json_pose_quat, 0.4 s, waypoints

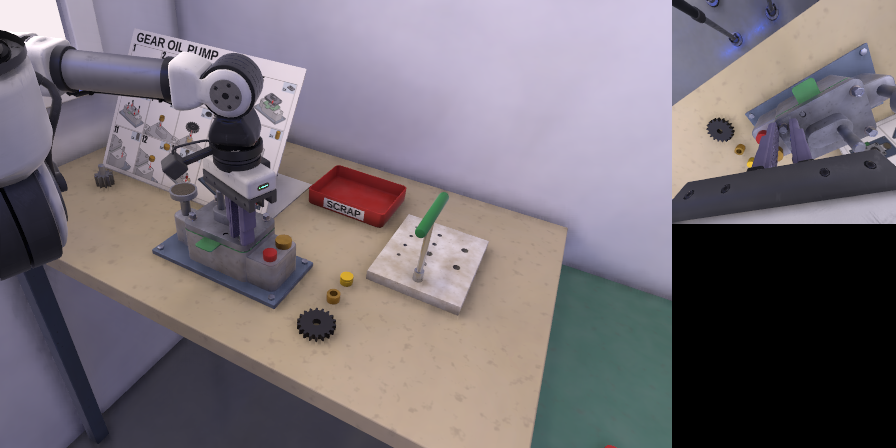R 560 20 99, 0 -1 -100, 30 96 -1, 16. Base. Camera 124 -336 517, 74 34 -58, 46 -88 7
{"arm": {"position": [0.560, 0.020, 0.099], "rotation": [0.001, 0.149, 0.989, -0.003], "gripper": 0.016}, "base": [0.000, 0.000, 0.000]}

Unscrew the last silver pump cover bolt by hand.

{"arm": {"position": [0.560, 0.020, 0.098], "rotation": [0.000, 0.256, 0.967, -0.003]}}
